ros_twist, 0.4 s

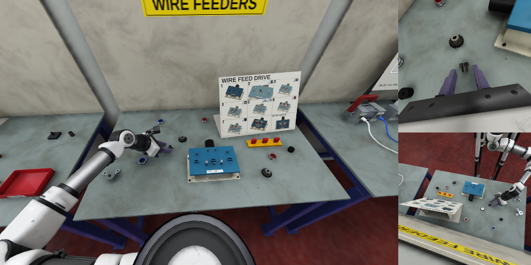R 698 122 27, 38 -53 -76, -81 -58 0, 38. Base. Head -4 47. Camera 250 -5 597, 68 -5 -73, -7 -100 0

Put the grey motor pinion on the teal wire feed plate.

twist: {linear: {x: 0.005, y: -0.001, z: -0.019}, angular: {x: 0.32, y: 0.21, z: -0.08}}
gripper: {position: 0.038}
cmd_vel: {linear: {x: 0.000, y: 0.000}, angular: {z: 0.000}}
head: {pan: 0.00, tilt: 0.00}
